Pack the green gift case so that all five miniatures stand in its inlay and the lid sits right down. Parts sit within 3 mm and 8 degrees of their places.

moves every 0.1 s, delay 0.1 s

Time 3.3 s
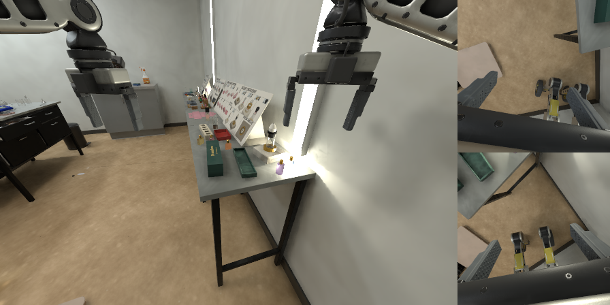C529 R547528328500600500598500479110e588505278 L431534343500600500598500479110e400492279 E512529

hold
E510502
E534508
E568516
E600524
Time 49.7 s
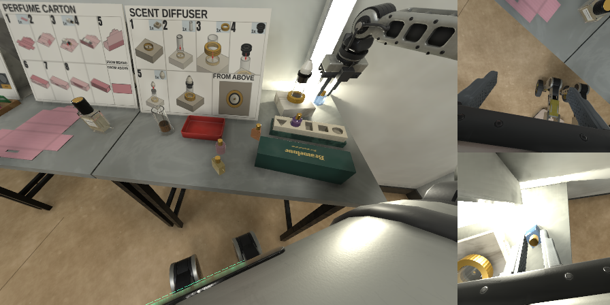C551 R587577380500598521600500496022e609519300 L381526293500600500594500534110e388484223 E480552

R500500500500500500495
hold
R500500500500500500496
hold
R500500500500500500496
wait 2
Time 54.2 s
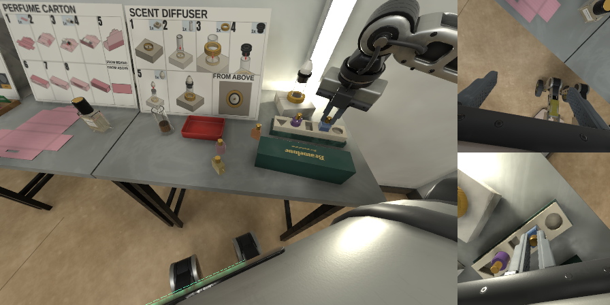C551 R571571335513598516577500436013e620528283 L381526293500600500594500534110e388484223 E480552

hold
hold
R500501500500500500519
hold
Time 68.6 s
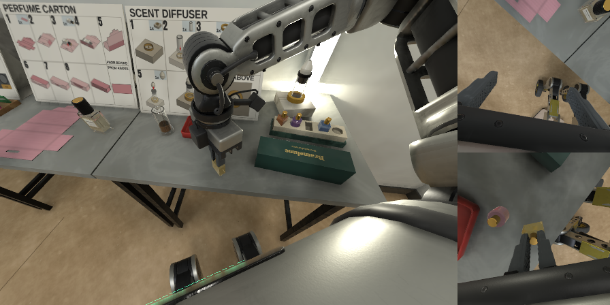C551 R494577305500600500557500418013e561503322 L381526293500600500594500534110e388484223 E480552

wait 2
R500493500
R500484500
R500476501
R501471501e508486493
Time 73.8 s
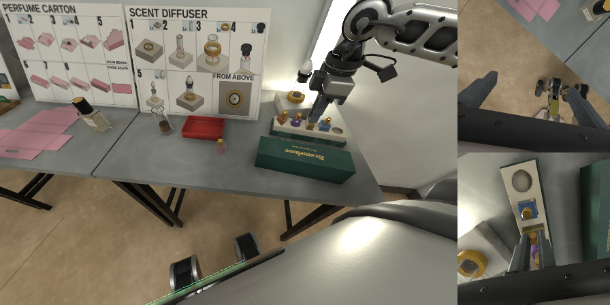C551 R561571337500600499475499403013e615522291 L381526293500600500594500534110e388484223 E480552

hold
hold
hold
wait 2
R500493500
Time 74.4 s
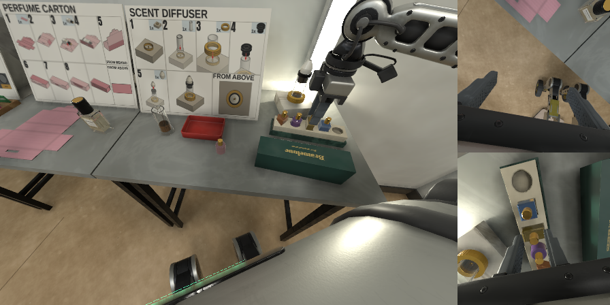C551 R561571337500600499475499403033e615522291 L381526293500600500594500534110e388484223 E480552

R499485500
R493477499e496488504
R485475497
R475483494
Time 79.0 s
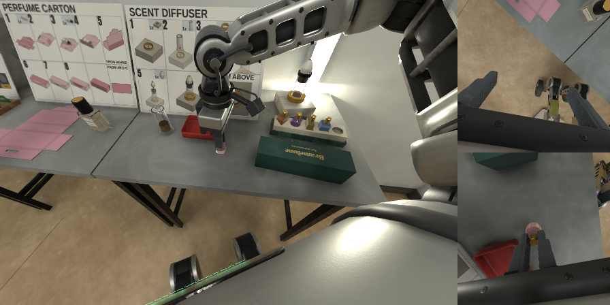C551 R495579321500600500475500403013e564504322 L381526293500600500594500534110e388484223 E480552

hold
R500500500500500500496
hold
R500500500500500500504
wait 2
R500493500e501494498
R500485500e502490496
R501476500e504488495
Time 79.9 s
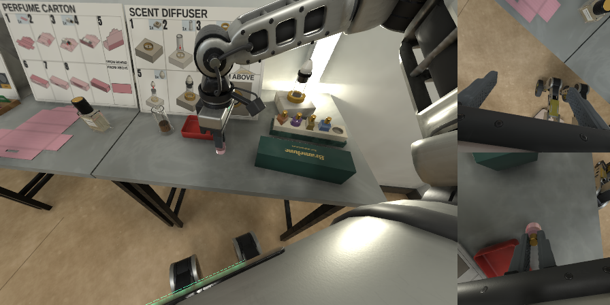C551 R495578321500600500475500403013e564504322 L381526293500600500594500534110e388484223 E480552

R501470500e506488494
R502465501e507486493
R505465501e509487492
R516472503e518492492
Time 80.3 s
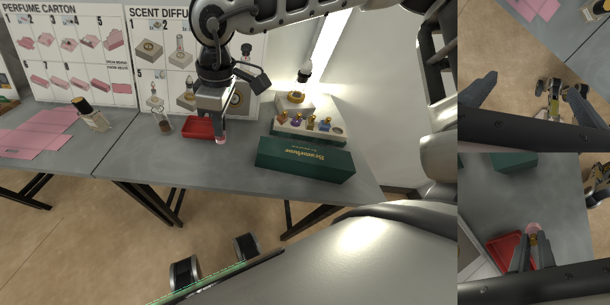C551 R495566321500600500475500403013e567498319 L381526293500600500594500534110e388484223 E480552

R527483504e528498491
R534492505
R536497505
R537498505
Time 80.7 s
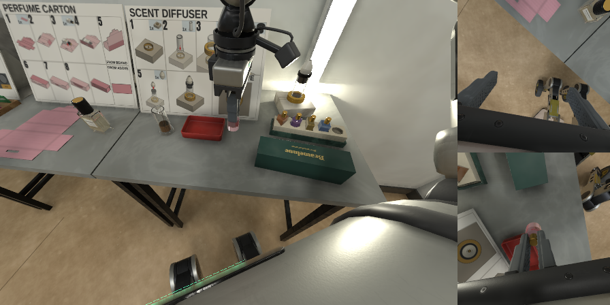C551 R505557322500600500475500403013e577497315 L381526293500600500594500534110e388484223 E480552

R538499504
R537500504
R536500505
R536499506
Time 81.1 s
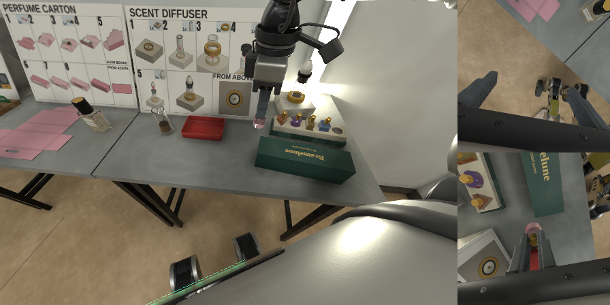C551 R521557324500600500475500403013e592502310 L381526293500600500594500534110e388484223 E480552

R537500505e529513480
R537500505499500500500
R536499505
R536499505
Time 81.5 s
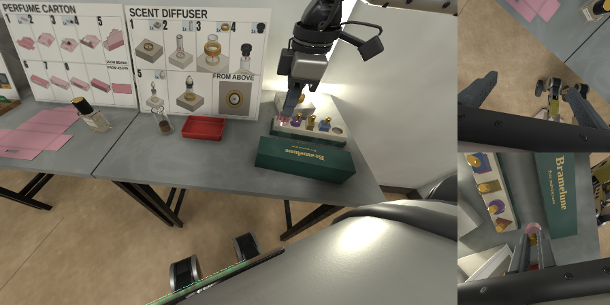C551 R537557326500600500475500403013e605509301 L381526293500600500594500534110e388484223 E480552

R536499505
R537500505
R537500505
R537500505
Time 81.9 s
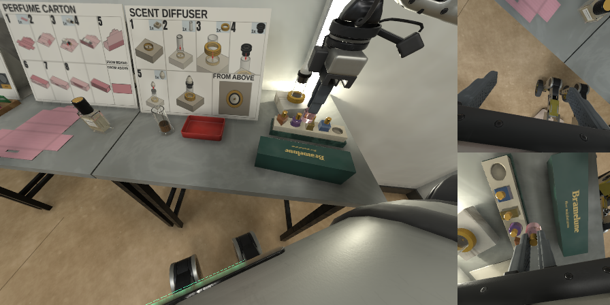C551 R553556328499600499475499403013e614517292 L381526293500600500594500534110e388484223 E480552

R537500504
R536500505
R535500506
R532507505500501500500
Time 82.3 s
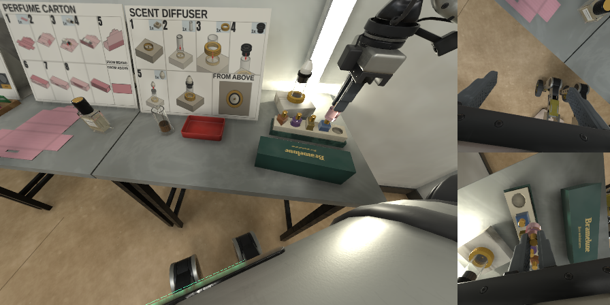C551 R569556330499600500475499403013e619525284 L381526293500600500594500534110e388484223 E480552

R527515504
R517522503
R507524502
R501522501
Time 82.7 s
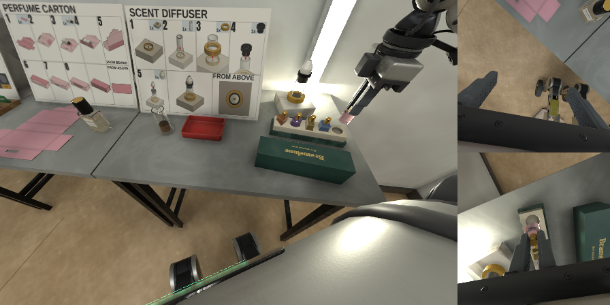C551 R580562332499600499474499403013e622531278 L381526293500600500594500534110e388484223 E480552

R499516500
R499508499
hold
R500500500
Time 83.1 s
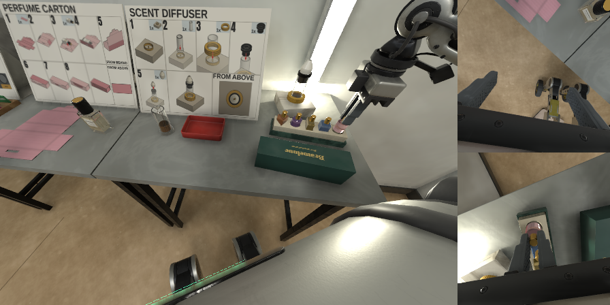C551 R580569332499600500474500403013e622532276 L381526293500600500594500534110e388484223 E480552

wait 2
R500501500
R500502499
R501503499
R501504499
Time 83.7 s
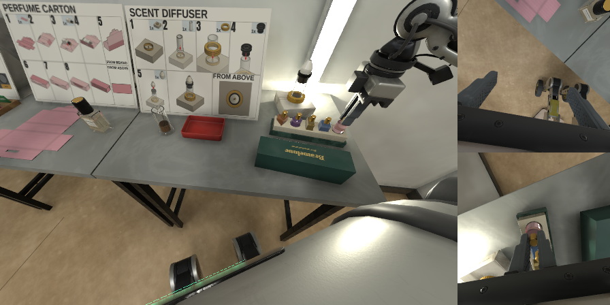C551 R580569332499600500474499403013e622532276 L381526293500600500594500534110e388484223 E480552

R500505500e499505499
R500504500
R500502500
R499502499
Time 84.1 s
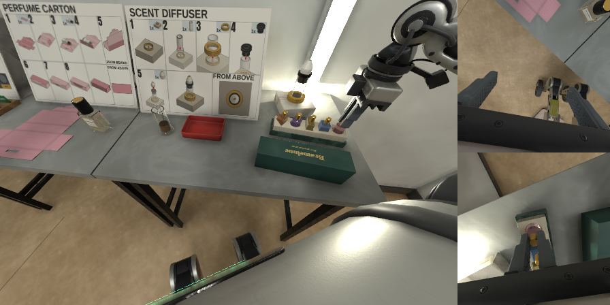C551 R580571332499600500474499403013e622534276 L381526293500600500594500534110e388484223 E480552

R499501500
hold
hold
hold
R500500500500500500520
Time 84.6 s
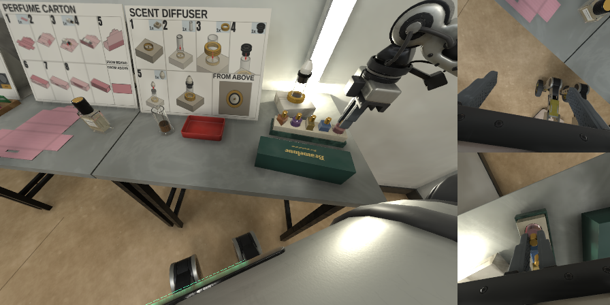C551 R580572332499600500474499403013e623534276 L381526293500600500594500534110e388484223 E480552

hold
hold
hold
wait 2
R500493500
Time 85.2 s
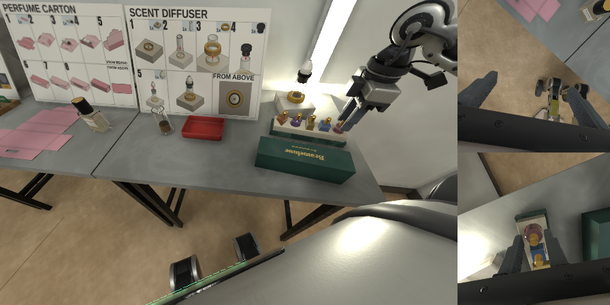C551 R580572332499600500474499403033e623534276 L381526293500600500594500534110e388484223 E480552

R499485500500500500504
R495477497
R489476492500500500514
R480483485
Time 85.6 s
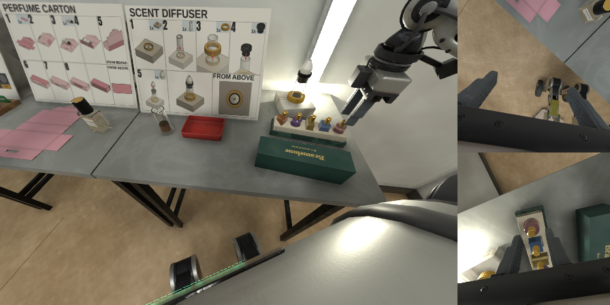C551 R579565331499600500474500403046e622532277 L381526293500600500594500534110e388484223 E480552

R472493480500500499510
R469499477
R469500476500500500510
R468500476
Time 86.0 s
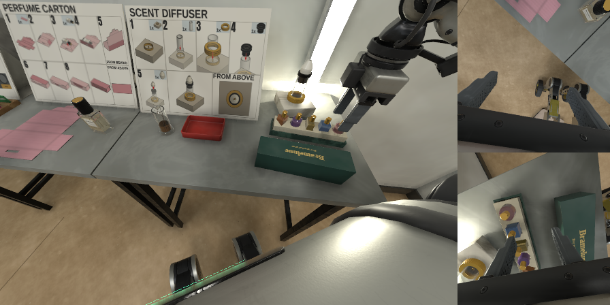C551 R567562322501600500474500403066e621529280 L381526293500600500594500534110e388484223 E480552

R467500477500500501510
R467500477
R468500477499500500503
R474505480
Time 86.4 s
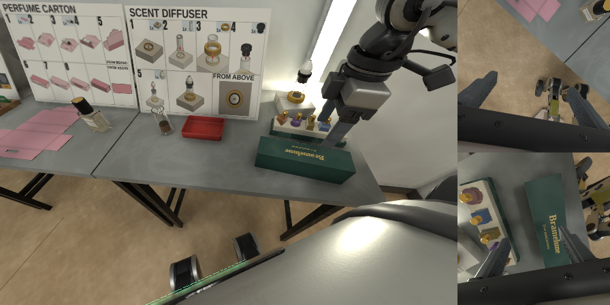C551 R553562312500600500474500403080e619524285 L381526293500600500594500534110e388484223 E480552

R481510485e493488510
R490513492
R496512498
R499508500
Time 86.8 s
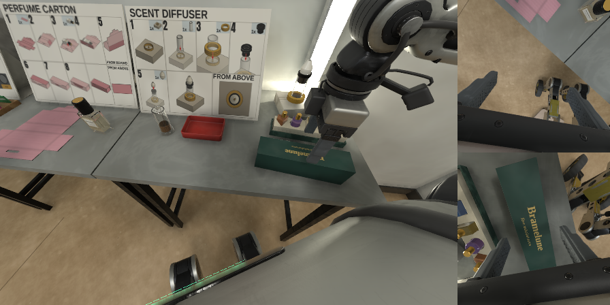C551 R546566307501600500474500403080e616519290 L381526293500600500594500534110e388484223 E480552

hold
hold
R500504500
R500509501500500500497
R499515501
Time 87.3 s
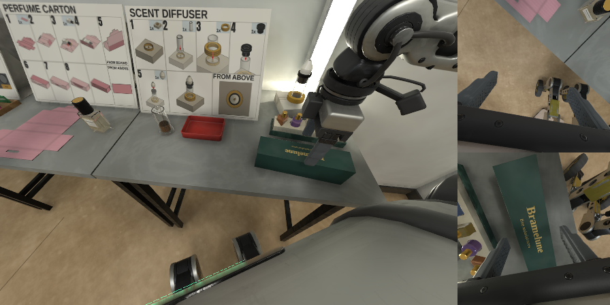C551 R546568307500600500474500403080e616520290 L381526293500600500594500534110e388484223 E480552

R499518501
R499518501
R500516501501500501500
R500512501
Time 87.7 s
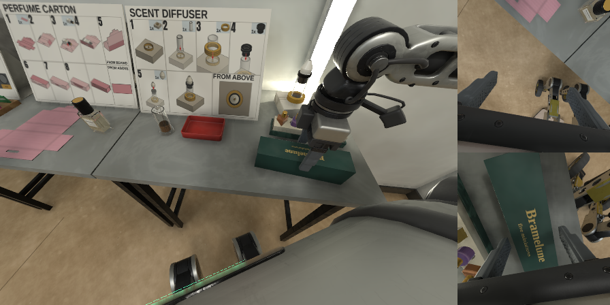C551 R546575307500600499474500403077e615522291 L381526293500600500594500534110e388484223 E480552

R500509501
hold
hold
hold
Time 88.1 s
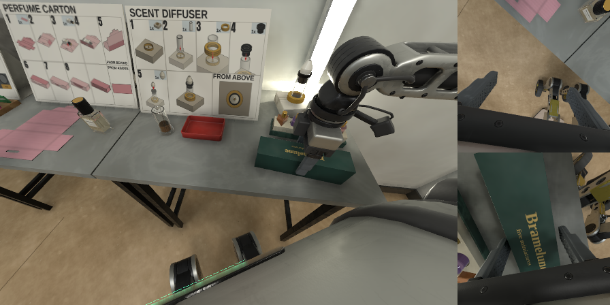C551 R546579308500600500474500403077e616523290 L381526293500600500594500534110e388484223 E480552

R500500500500500500460
R500500500500500500460
R500500500500500500460
R500500500500500500490
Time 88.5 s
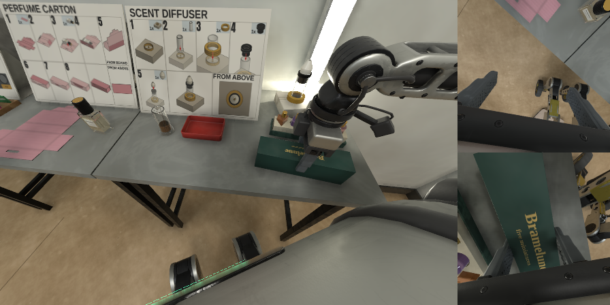C551 R546579308500600500474500403060e616523290 L381526293500600500594500534110e388484223 E480552

R500500500500500500490
R500500500500500500490
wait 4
R501494500
R501487500
R500479500
R500473500
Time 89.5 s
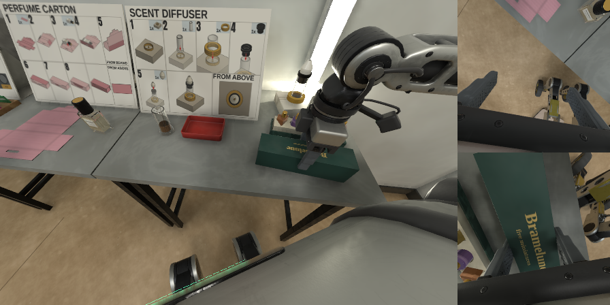C551 R546575308500600500474500403060e616523290 L381526293500600500594500534110e388484223 E480552

R500470500
R500470500
R500470502
R502471506e497488501
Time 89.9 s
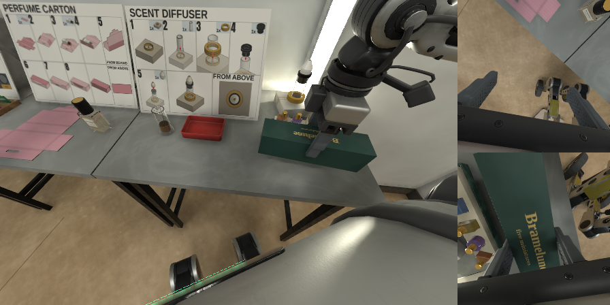C551 R546562308500600501474500403060e615520290 L381526293500600500594500534110e388484223 E480552

R507477514
R511485522
R513493526
R514498527
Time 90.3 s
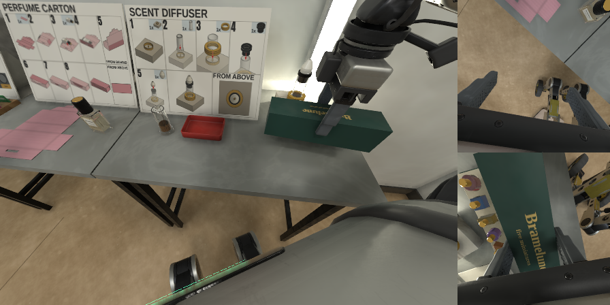C551 R549553315499600500474500403060e615517290 L381526293500600500594500534110e388484223 E480552

R515500527
R515501527
R515501527
R514500527
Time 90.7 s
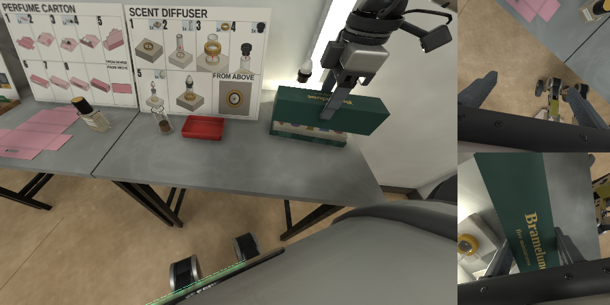C551 R556554326499600500474500403060e615518290 L381526293500600500594500534110e388484223 E480552

R512501525
R510504521
R506507513
R502507506
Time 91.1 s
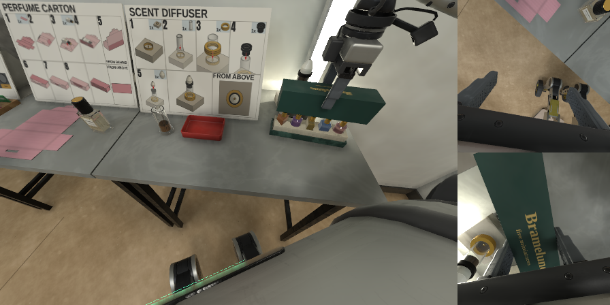C551 R561555336500600500474500403060e615518291 L381526293500600500594500534110e388484223 E480552

R500505502
hold
hold
R500499499
hold
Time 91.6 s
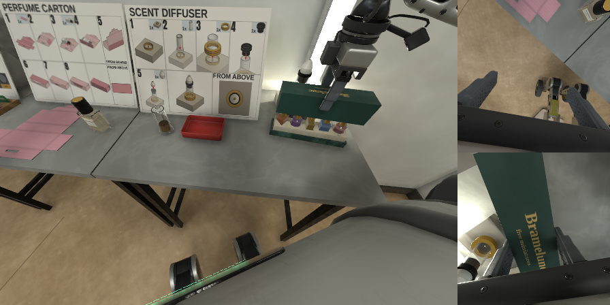C551 R561557337500600500474500403060e615519292 L381526293500600500594500534110e388484223 E480552

R500502500
R499505500
R499510500
R499513500
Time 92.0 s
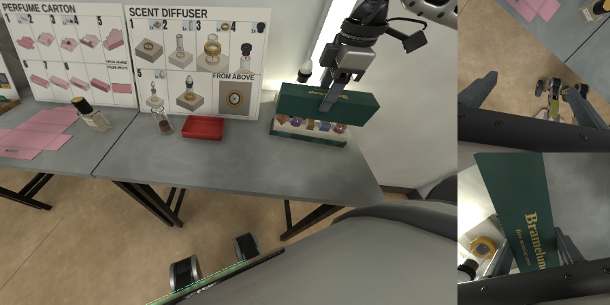C551 R561558337500600500474500403060e615519291 L381526293500600500594500534110e388484223 E480552

R500514500
R501513500
R501512500
R500511500
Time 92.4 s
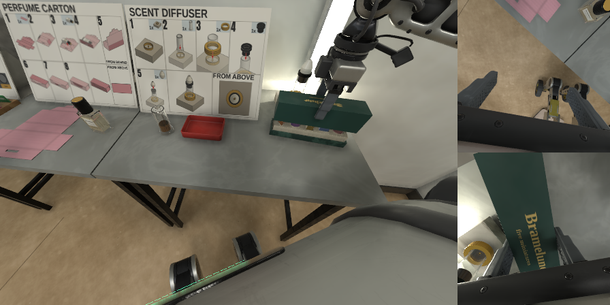C551 R561564337500600500474500403060e615521291 L381526293500600500594500534110e388484223 E480552

R499508500
R499505500
R500502500
hold
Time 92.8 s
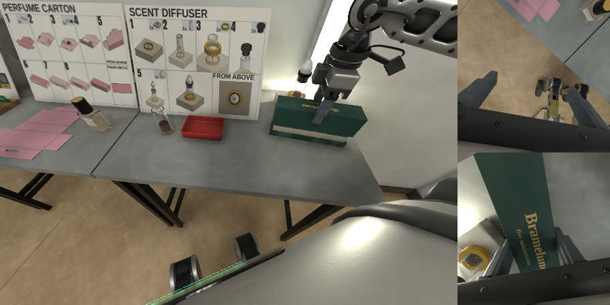C551 R560567337500600500474500403060e615521291 L381526293500600500594500534110e388484223 E480552

hold
R500501500
R500502500
R500503500
R501504500
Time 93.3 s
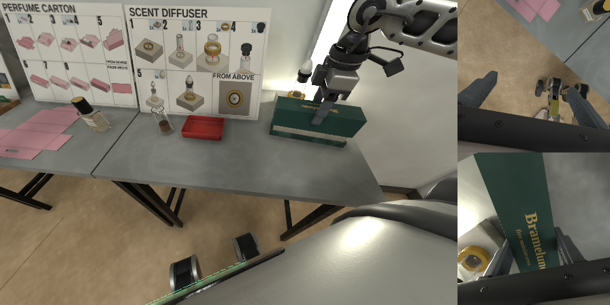C551 R560568337500600500474500403060e616522291 L381526293500600500594500534110e388484223 E480552

R501505500
R500505500
R500504500
R500503500
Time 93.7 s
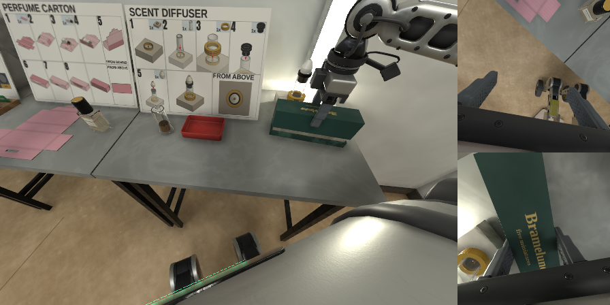C551 R561570337500600500474500403060e616522290 L381526293500600500594500534110e388484223 E480552

R500502500
R500502500
hold
hold
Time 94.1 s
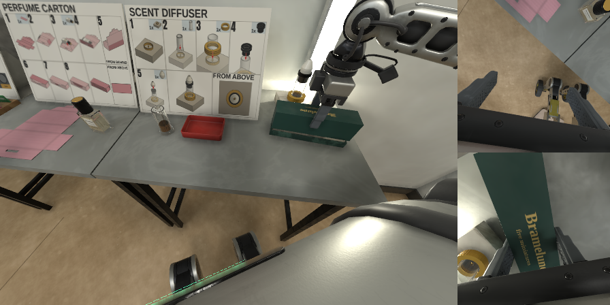C551 R561571337500600500474500403060e616522290 L381526293500600500594500534110e388484223 E480552

hold
R499500500
R499502500
R499504500
R500505500
R500505500
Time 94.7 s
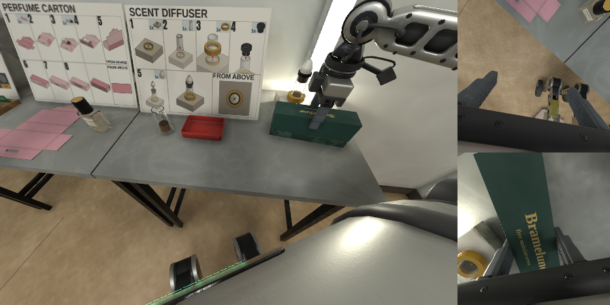C551 R560572337500600500474500403060e616523291 L381526293500600500594500534110e388484223 E480552

R500505500
R500505500
R500506500
R500507500
R500508500
hold
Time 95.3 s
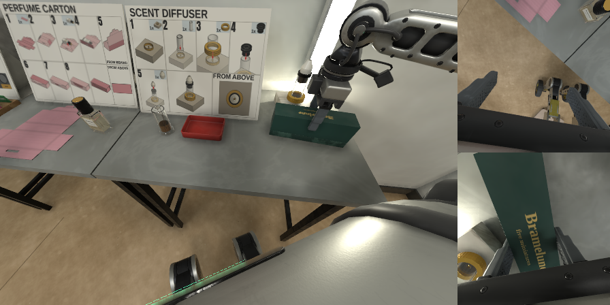C551 R560573337500600500474500403060e616523291 L381526293500600500594500534110e388484223 E480552

hold
R500509500
hold
R500510500
R500511501
hold
R500512501
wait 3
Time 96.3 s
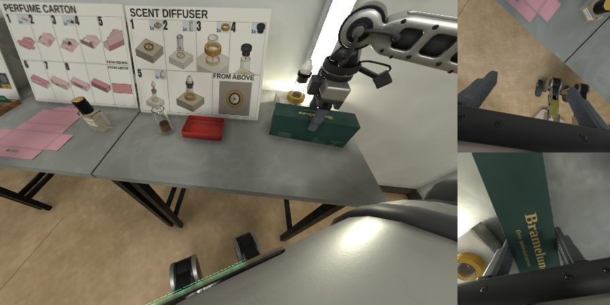C551 R560574337500600500474500403060e616523291 L381526293500600500594500534110e388484223 E480552

R501508501
R501506501e500497499
R501503500
R501502500500500500520
R500501500
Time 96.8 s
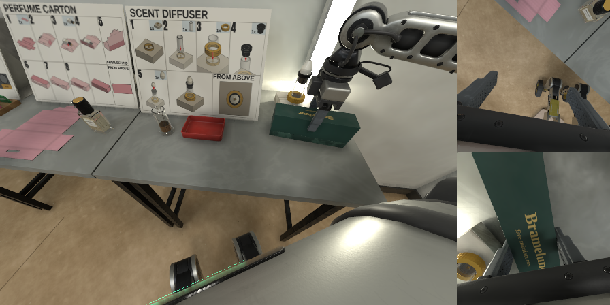C551 R560574337500600500474500403060e616522291 L381526293500600500594500534110e388484223 E480552

R500501500
hold
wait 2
R501492500
R501484500
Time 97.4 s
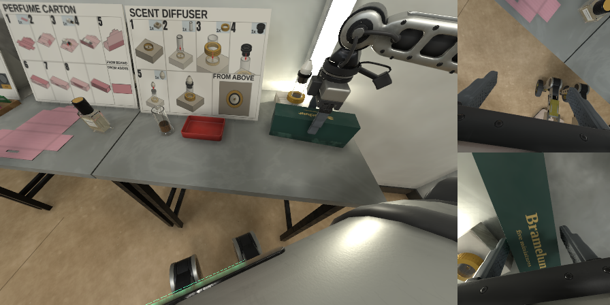C551 R560574337500600500474500403080e616522290 L381526293500600500594500534110e388484223 E480552

R500475500
R499469499
R496465496
R492466491500500500507
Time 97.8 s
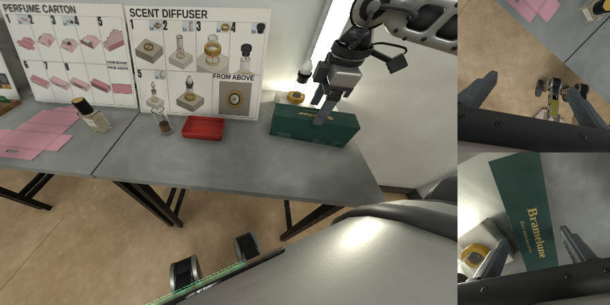C551 R561564337499600500474500403080e615521291 L381526293500600500594500534110e388484223 E480552

R486475482
R481486473500500499504
R478494469
R478498468499500500505e497492502
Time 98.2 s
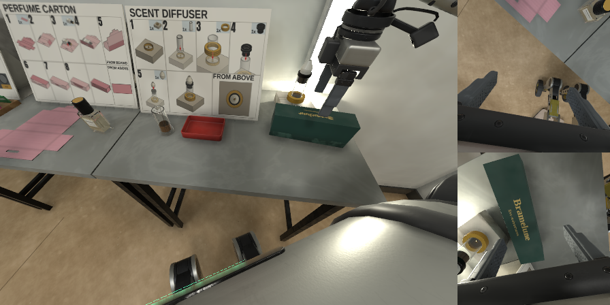C551 R555553330500600501474501403091e614517292 L381526293500600500594500534110e388484223 E480552

R478499467e496490502
R478498467499500501505
R478498467
R478499468500500500505
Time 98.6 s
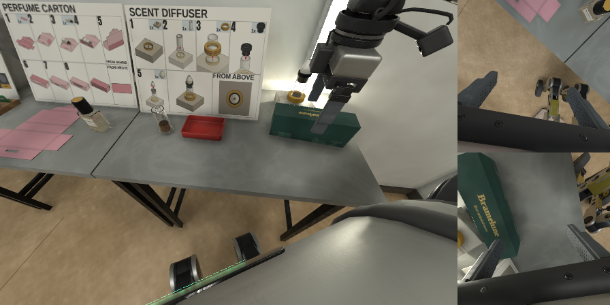C551 R545552316500600500474500403101e612513293 L381526293500600500594500534110e388484223 E480552

R480499472
R483499477500500500504
R487500482499500501500
R491501487
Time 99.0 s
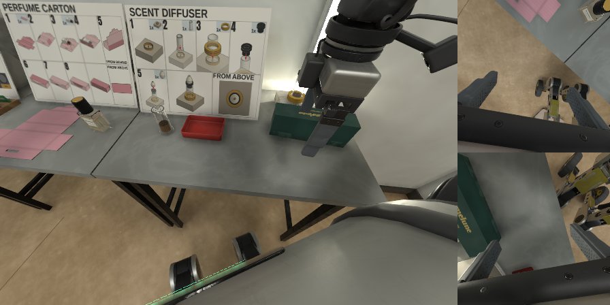C551 R537551304500600501474501403110e608507297 L381526293500600500594500534110e388484223 E480552

R495501493
hold
hold
hold
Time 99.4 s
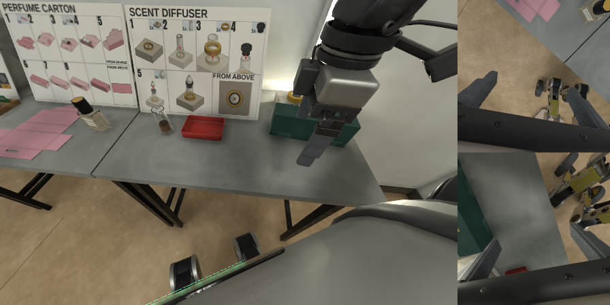C551 R534552300500600500474500403110e606505298 L381526293500600500594500534110e388484223 E480552

hold
hold
hold
hold
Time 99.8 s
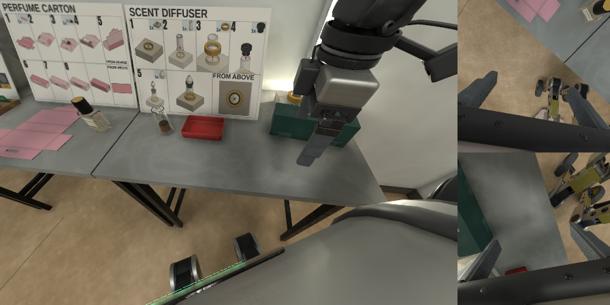C551 R534552300500600500474500403110e606505298 L381526293500600500594500534110e388484223 E480552

hold
hold
hold
hold
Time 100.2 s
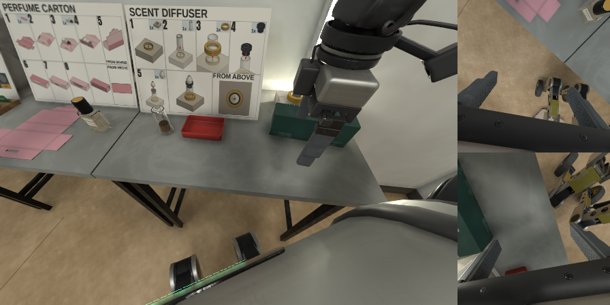C551 R534552300500600500474500403110e606505298 L381526293500600500594500534110e388484223 E480552

done
